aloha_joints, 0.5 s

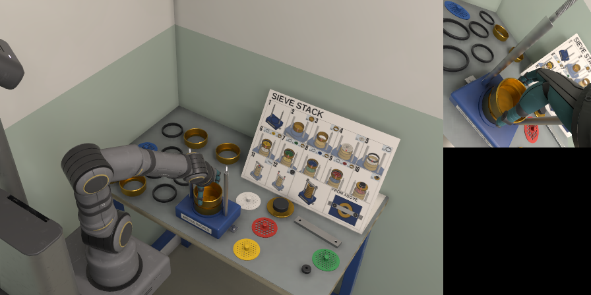R joints -15 -18 -39 140 23 24 -54, 376 -80 103, 0 0 -100, 99 17 0, 78, tips 13 -9 104, 18 83 105, 3 83 105. Torso joints 427. Base. Camera -506 -713 1207, 63 42 -65, 56 -83 1
[-0.255, -0.310, -0.673, 2.451, 0.403, 0.426, -0.944, 0.97, 0.013, -0.009, 0.104, 0.018, 0.083, 0.105, 0.003, 0.083, 0.105, 0.427, 0.000, 0.000, 0.000]

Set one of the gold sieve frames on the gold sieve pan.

[-0.295, -0.293, -0.718, 2.468, 0.446, 0.395, -0.996, 0.79, 0.012, 0.016, 0.107, 0.017, 0.069, 0.107, 0.004, 0.067, 0.105, 0.427, 0.000, 0.000, 0.000]
